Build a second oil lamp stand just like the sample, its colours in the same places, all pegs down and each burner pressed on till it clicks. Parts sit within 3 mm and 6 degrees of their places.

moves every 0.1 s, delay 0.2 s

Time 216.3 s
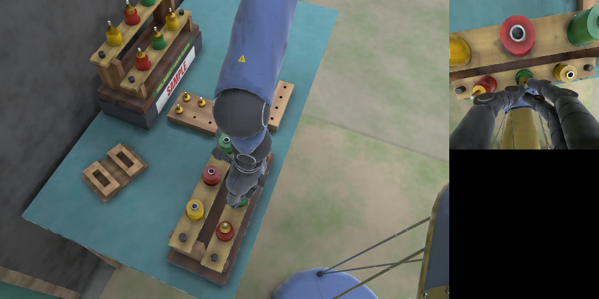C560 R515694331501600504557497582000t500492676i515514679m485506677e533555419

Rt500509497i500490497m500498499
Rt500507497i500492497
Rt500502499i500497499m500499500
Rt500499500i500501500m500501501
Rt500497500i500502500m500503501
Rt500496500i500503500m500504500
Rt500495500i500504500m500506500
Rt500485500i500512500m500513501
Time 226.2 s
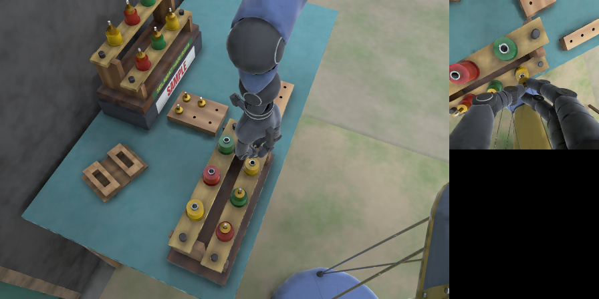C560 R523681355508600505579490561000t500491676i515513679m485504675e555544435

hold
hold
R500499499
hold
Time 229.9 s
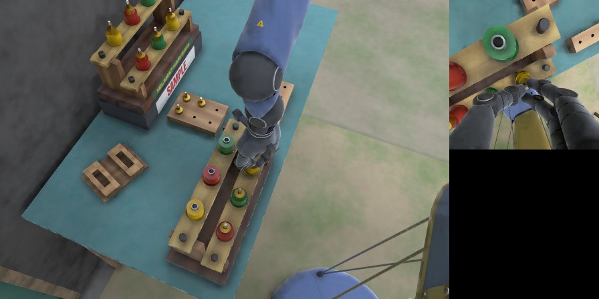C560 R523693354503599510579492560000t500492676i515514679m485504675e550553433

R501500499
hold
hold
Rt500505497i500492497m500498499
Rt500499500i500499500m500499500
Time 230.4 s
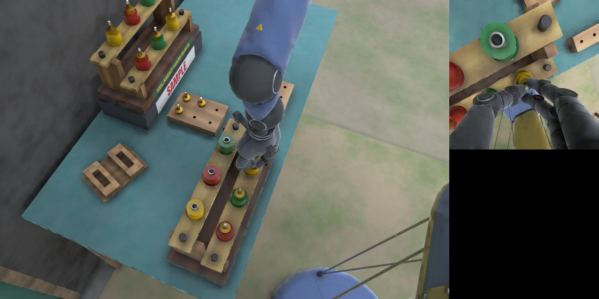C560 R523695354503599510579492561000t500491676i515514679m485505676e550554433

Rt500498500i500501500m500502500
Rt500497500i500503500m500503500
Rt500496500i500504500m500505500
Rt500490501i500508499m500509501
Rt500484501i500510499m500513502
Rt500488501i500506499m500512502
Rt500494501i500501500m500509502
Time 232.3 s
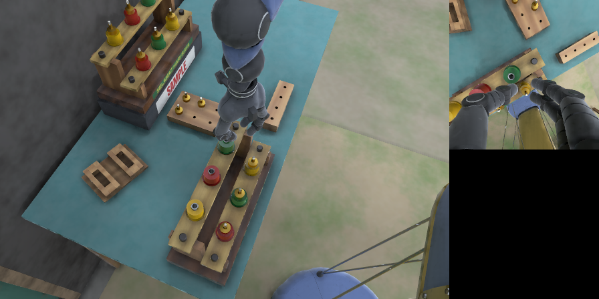C560 R510673366504600508583492556024t500476677i515523678m485522678e559537436

R467519533500505501500
R469521533500505501500
R470523532500505501500
R470524533500505501500
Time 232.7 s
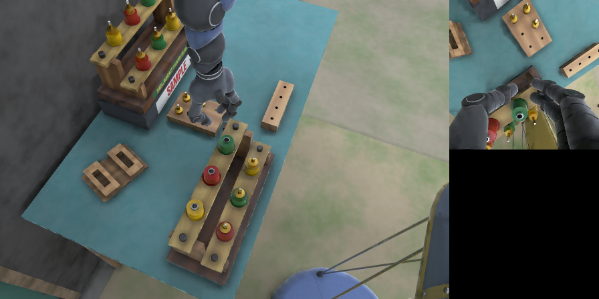C560 R494680381506600506587492549024t500476677i515523678m485522678e560541438

R470525534500505501500e491518497
R471524534499504501500e489517495
R471524533499504501500
R471525534500505501500
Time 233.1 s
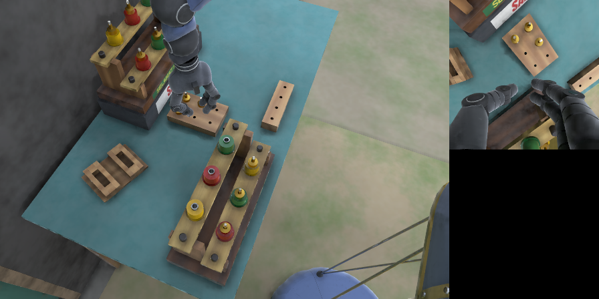C560 R481692396507600504590492542024t500476677i515523678m485522678e557549437

R473525534500505501500
R477524530500504501500
R484522521501503501500
R491517511501502501500
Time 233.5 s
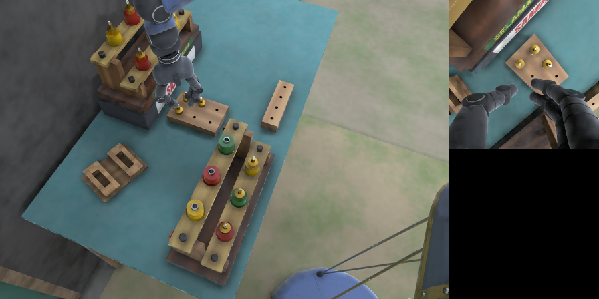C560 R468703412508600501593492535024t500476677i515523678m485522678e551557434

R497510503
R500504499
R501501498
R501499498
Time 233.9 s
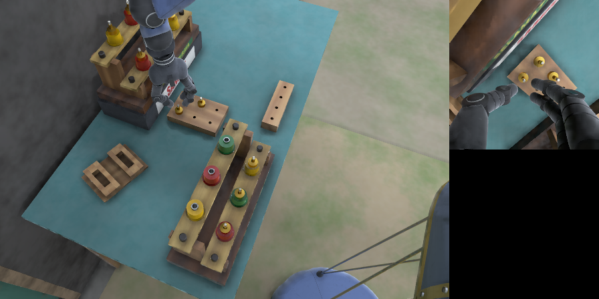C560 R464710417508600501594493533024t500476677i515523678m485522678e548563431

R501499498
hold
hold
hold
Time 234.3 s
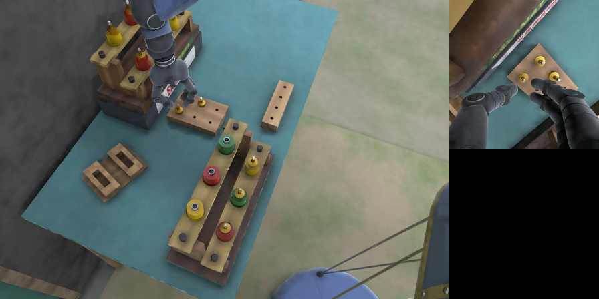C560 R464711416507600501594493533024t500476677i515523678m485522678e548564431

R500506500
R500514500
R501516500
R501513500
R501509499
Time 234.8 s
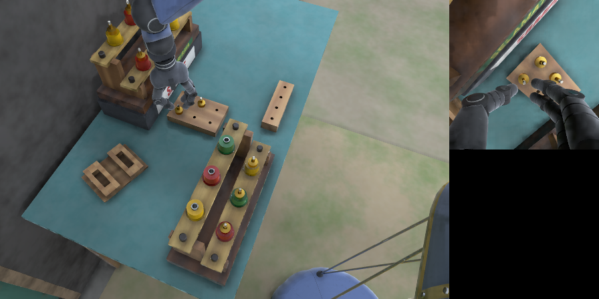C560 R464714416507600501594493533024t500476677i515523678m485522678e547566431

R500504498
hold
hold
R501498499
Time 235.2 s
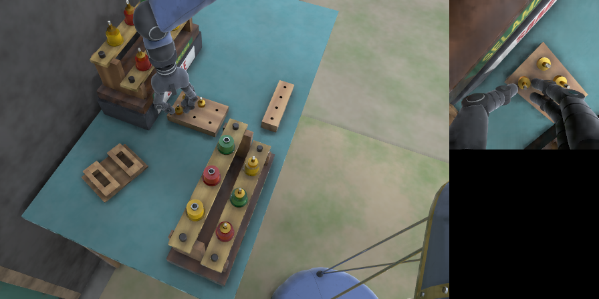C560 R464720417507600501594493533024t500476677i515523678m485522678e546570430

hold
Rt500505500i500495500m500496500
Rt500506500m500495500
Rt500506500i500494500m500495500
Rt500506500i500494500m500495500
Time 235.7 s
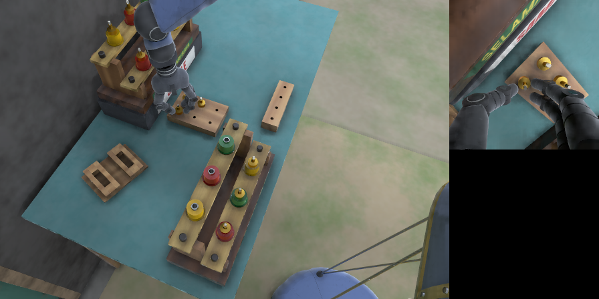C560 R464720417507600501594493533020t500478677i515521678m485521678e546570430

Rt500506500i500494500m500495500
Rt500506500i500494500m500495500
Rt500506500i500494500m500495500
Rt500501500i500499500m500494500
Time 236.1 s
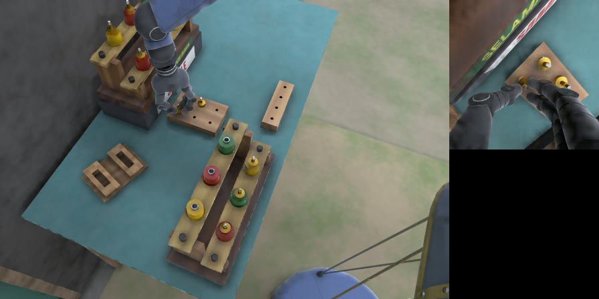C560 R464720417507600501594493533007t500486677i515514678m485515678e546570430

Rm500494500
Rt500504498i500496498m500498499
Rt500510496i500491497m500496498
Rt500515494i500488495m500494496
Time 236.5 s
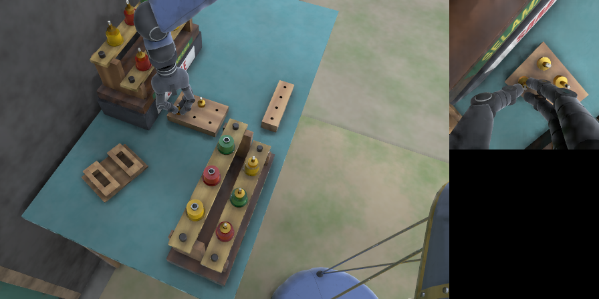C560 R464720417507600501594493533002t500487677i515513679m485509678e546570430

Rt500515493i500486494m500493496
hold
R500496499t500513494
R500493499
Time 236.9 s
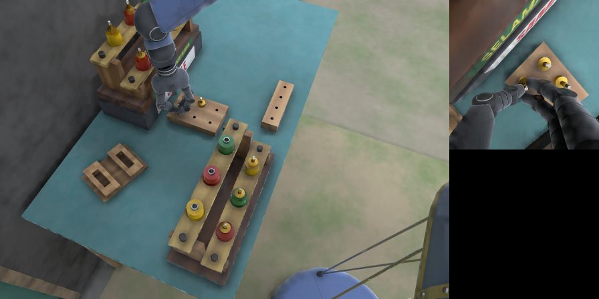C560 R464720417507600501594493533000t500490677i515513679m485504675e546570430

R501487499e501495500
R501482499e501490500
R500478498
R501476495
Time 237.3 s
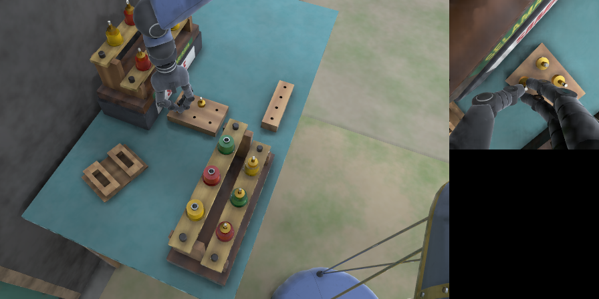C560 R464717417507600501594493533000t500490677i515513679m485504675e546568430

R504472484500496500500
R507470470500492500500
R509471458500489500500
R510474452500488499500
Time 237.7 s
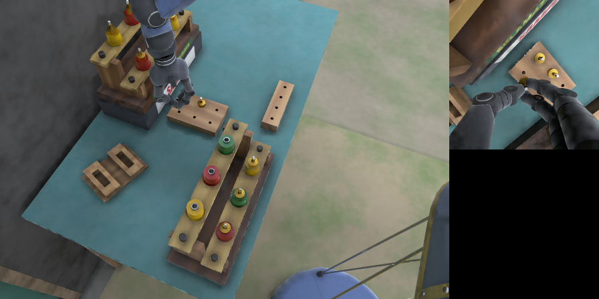C560 R465706412506600501593494537000t500490677i515513679m485504675e548561432

R511476450500487499500e489484491
R510476449500487499500
R510476449500487499500
R512476449500487499500
